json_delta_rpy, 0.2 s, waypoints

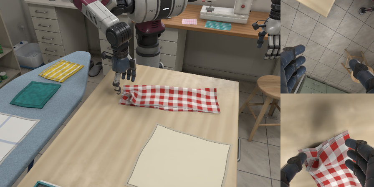R 532 -388 59, -8 7 -99, -64 76 10, 77, tips 0 -49 145, 23 41 147, 0 46 147, -23 42 147. L 705 215 154, 0 0 -100, -93 36 0, 83, tips 0 51 145, 23 -50 147, 0 -50 146, -23 -50 146. Camera 1321 -705 660, -71 35 -61, 45 89 0

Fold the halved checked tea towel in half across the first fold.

{"right": {"position": {"x": 35.8, "y": 26.8, "z": 0.0}, "rotation": {"roll": -2.6, "pitch": -2.2, "yaw": -29.9}, "grip": 0.50, "thumb": {"thumb_x": 0.0, "thumb_y": 8.8, "thumb_z": 0.0}, "index": {"index_x": 0.0, "index_y": -6.9, "index_z": -0.1}, "middle": {"middle_x": 0.0, "middle_y": -9.5, "middle_z": -0.1}, "ring": {"ring_x": 0.0, "ring_y": -8.1, "ring_z": -0.2}}, "left": {"position": {"x": 1.3, "y": -0.2, "z": -0.6}, "rotation": {"roll": -0.4, "pitch": -0.6, "yaw": 0.0}, "thumb": {"thumb_x": 0.0, "thumb_y": -0.3, "thumb_z": 0.0}, "index": {"index_x": 0.0, "index_y": -0.1, "index_z": 0.0}, "middle": {"middle_x": 0.0, "middle_y": 0.0, "middle_z": 0.3}, "ring": {"ring_x": 0.0, "ring_y": -0.1, "ring_z": 0.0}}}
